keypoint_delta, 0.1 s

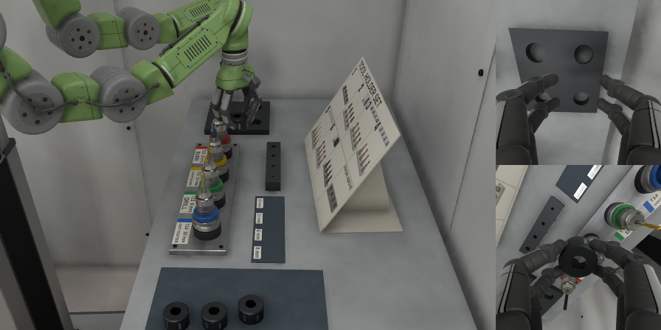R -43 611 1123, 0 100 -1, -80 0 -59, 29, tips 19 -23 146, 18 23 146, -18 23 146, -18 -24 146. L -68 693 1525, -1 100 0, 4 0 100, 51, tips 18 34 147, 18 -34 147, -18 -34 147, -18 34 146. Base. Camera 812, -1 55 83, 100 3 0

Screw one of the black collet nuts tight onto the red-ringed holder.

R477479554483500499518500506t499518493i500473489m500473489r500528489 L500500500500500505500500496t500500500i500500500m500500500r500500500 B500500500
